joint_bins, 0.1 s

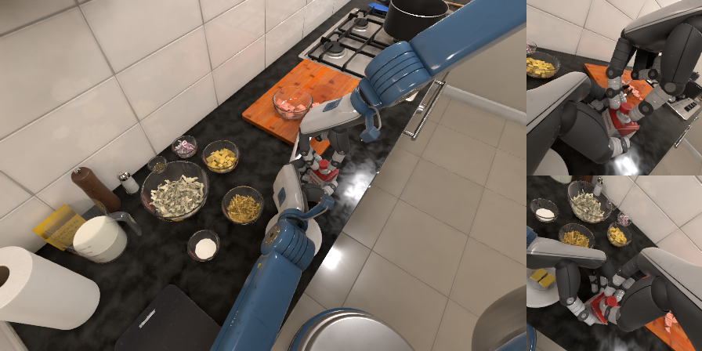R joints 96 8 -117 109 -118 48 -118, 539 172 149, -13 -15 -98, 60 77 -20, 18, tips 22 45 177, 34 83 178, 9 86 178, -15 61 79, -31 60 72. L joints -24 39 -18 127 -4 -24 105, 534 166 92, 41 -79 -46, -89 -46 0, 47, tips 23 -30 177, 30 -99 179, 6 -99 179, -17 -99 172, -40 -93 155. Torso joints 589. Camera 145 383 693, 57 -8 -82, -14 -99 0

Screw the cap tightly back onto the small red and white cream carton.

128 128 128 128 128 128 128 6 128 128 128 128 128 128 128 128 128 128 128 128 128 128 128 128 128 128 128 128 128 128 61 128 128 128 128 128 128 128 128 128 128 128 128 128 128 128 128
